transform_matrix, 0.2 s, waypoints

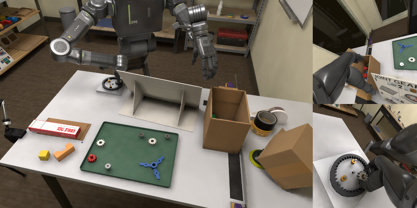R 158 -187 33, 0 0 -100, -100 7 0, 15, tips 15 25 124, 16 66 125, 7 45 62, -10 43 56, -22 42 51. L 621 83 351, 0 0 -100, -100 0 0, 96, tips 15 12 123, 21 -106 124, 4 -106 125, -13 -107 122, -28 -104 102. Base. Camera 1291 -379 871, -69 28 -67, 36 93 2
right matrix: -0.072 -0.997 -0.001 0.158 -0.997 0.072 -0.002 -0.187 0.002 0.001 -1.000 0.033; gripper: 0.015; thumb: 0.015 0.025 0.124; index: 0.016 0.066 0.125; middle: 0.007 0.045 0.062; ring: -0.010 0.043 0.056; little: -0.022 0.042 0.051
left matrix: 0.001 -1.000 -0.002 0.621 -1.000 -0.001 -0.001 0.083 0.001 0.002 -1.000 0.351; gripper: 0.096; thumb: 0.015 0.012 0.123; index: 0.021 -0.106 0.124; middle: 0.004 -0.106 0.125; ring: -0.013 -0.107 0.122; little: -0.028 -0.104 0.102
base: 0.000 0.000 0.000

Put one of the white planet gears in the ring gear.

right matrix: -0.072 -0.997 0.000 0.158 -0.997 0.072 -0.002 -0.187 0.002 0.000 -1.000 0.036; gripper: 0.017; thumb: 0.015 0.024 0.124; index: 0.016 0.067 0.125; ring: -0.010 0.042 0.056
left matrix: 0.001 -1.000 -0.003 0.621 -1.000 -0.001 -0.001 0.083 0.001 0.003 -1.000 0.351
base: 0.000 0.000 -0.001
